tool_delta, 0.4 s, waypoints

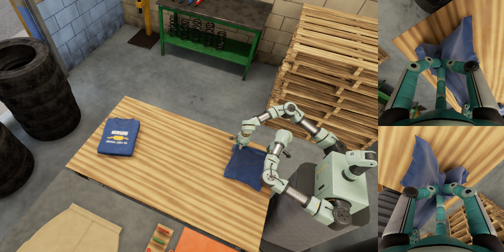R 417 1355 867, 0 100 1, 34 -1 94, 4, tips 0 -10 143, 9 5 143, -9 4 142. L 620 1356 791, 0 100 0, -34 0 -94, 3, tips 0 10 142, 8 -4 143, -8 -4 142. Base. Camera 1604, 3 80 60, 100 -4 0

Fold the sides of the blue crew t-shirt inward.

R497522460501500502524t500524483i468482470m531483472 L503478460500500502524t500477484i470517472m530517472 B500501500
